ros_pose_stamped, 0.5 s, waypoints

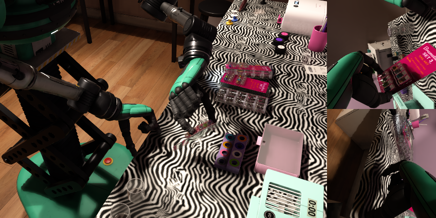R 408 -101 23, 48 -15 -87, 30 95 0, 58, tips 15 -3 124, 15 96 125, 6 44 74, -10 40 66, -21 39 60. L 557 -130 165, 67 -47 -58, 57 82 0, 27, tips 15 -19 125, 15 -75 125, 6 -45 63, -10 -43 56, -22 -42 51. Camera 658 -595 614, -28 70 -66, 93 37 0
right_pose: {position: {x: 0.4079, y: -0.1006, z: 0.0227}, orientation: {x: 0.148, y: 0.955, z: -0.039, w: 0.255}}
right_gripper: {position: 0.0580}
right_thumb: {thumb_x: 0.0152, thumb_y: -0.0029, thumb_z: 0.1243}
right_index: {index_x: 0.0152, index_y: 0.0965, index_z: 0.1253}
right_middle: {middle_x: 0.0062, middle_y: 0.0438, middle_z: 0.0738}
right_ring: {ring_x: -0.0097, ring_y: 0.0401, ring_z: 0.0660}
right_little: {little_x: -0.0211, little_y: 0.0391, little_z: 0.0597}
left_pose: {position: {x: 0.5566, y: -0.1296, z: 0.1647}, orientation: {x: 0.266, y: 0.847, z: -0.140, w: 0.439}}
left_gripper: {position: 0.0268}
left_thumb: {thumb_x: 0.0148, thumb_y: -0.0186, thumb_z: 0.1245}
left_index: {index_x: 0.0148, index_y: -0.0754, index_z: 0.1254}
left_middle: {middle_x: 0.0062, middle_y: -0.0452, middle_z: 0.0626}
left_ring: {ring_x: -0.0099, ring_y: -0.0435, ring_z: 0.0557}
left_little: {little_x: -0.0221, little_y: -0.0422, little_z: 0.0510}

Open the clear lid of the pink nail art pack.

right_pose: {position: {x: 0.4079, y: -0.1004, z: 0.0227}, orientation: {x: 0.148, y: 0.954, z: -0.038, w: 0.256}}
right_gripper: {position: 0.0584}
right_thumb: {thumb_x: 0.0153, thumb_y: -0.0032, thumb_z: 0.1243}
right_index: {index_x: 0.0152, index_y: 0.0962, index_z: 0.1255}
right_middle: {middle_x: 0.0062, middle_y: 0.0435, middle_z: 0.0740}
right_ring: {ring_x: -0.0097, ring_y: 0.0401, ring_z: 0.0661}
right_little: {little_x: -0.0208, little_y: 0.0392, little_z: 0.0591}
left_pose: {position: {x: 0.5503, y: -0.1304, z: 0.1694}, orientation: {x: 0.289, y: 0.750, z: -0.226, w: 0.550}}
left_gripper: {position: 0.0118}
left_thumb: {thumb_x: 0.0168, thumb_y: -0.0426, thumb_z: 0.1186}
left_index: {index_x: 0.0181, index_y: -0.0534, index_z: 0.1205}
left_middle: {middle_x: 0.0062, middle_y: -0.0444, middle_z: 0.0641}
left_ring: {ring_x: -0.0101, ring_y: -0.0430, ring_z: 0.0568}
left_little: {little_x: -0.0218, little_y: -0.0422, little_z: 0.0510}
